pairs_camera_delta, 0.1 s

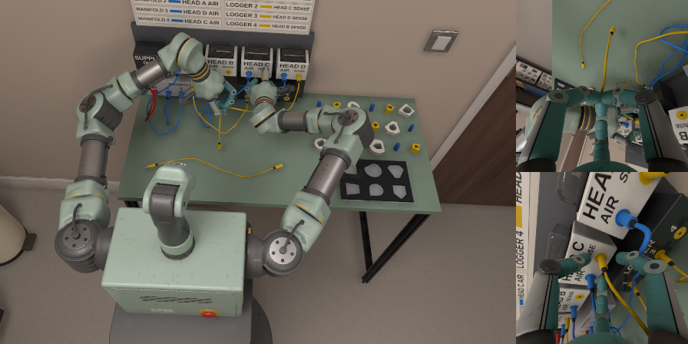R 17 -314 1365, -2 -69 73, -13 72 68, 41, tips 0 -27 147, 26 17 147, -23 13 146. L -99 -194 1236, 38 51 77, -78 -27 56, 0, tips 0 6 134, 7 -5 134, -4 -3 133. Base. Camera 2035, 5 -53 -85

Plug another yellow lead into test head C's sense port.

R: position x=+1 y=+4 z=-14 rotation rx=-0.5 ry=-0.5 rz=+0.8 grip=-1 thumb thumb_x=+0 thumb_y=-1 thumb_z=+0 index index_x=+1 index_y=-2 index_z=+0 middle middle_x=+0 middle_y=+0 middle_z=+0 | L: position x=+0 y=+0 z=+0 grip=+13 thumb thumb_x=+0 thumb_y=-17 thumb_z=-14 index index_x=-21 index_y=+13 index_z=-21 middle middle_x=+18 middle_y=+11 middle_z=-18 | base forward=+0 left=+0 turn_left=+0.0
